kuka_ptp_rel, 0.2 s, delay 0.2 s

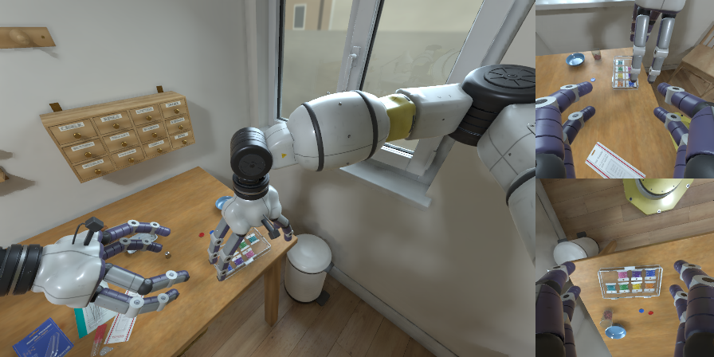R joints 108 21 -103 112 -81 77 154, 566 -35 96, 6 2 -100, -41 91 0, 202, tips 29 -117 235, 29 116 235, -29 116 235, -29 -116 235. L joints 120 74 -127 142 -93 26 -89, 522 197 146, 34 -71 -61, -90 -43 0, 136, tips 29 81 235, 29 -80 235, -29 -80 235, -29 81 235. Torso joints 506. Camera 159 -15 647, 80 -13 -59, -17 -99 0

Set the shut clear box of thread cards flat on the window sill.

R: PTP_REL {A1 -0.14, A2 -0.10, A3 -0.07, A4 -0.05, A5 -0.16, A6 -0.06, A7 0.08}
L: PTP_REL {A1 -0.02, A2 0.03, A3 0.00, A4 -0.02, A5 0.08, A6 -0.02, A7 -0.11}
L: GRIP(136.1)
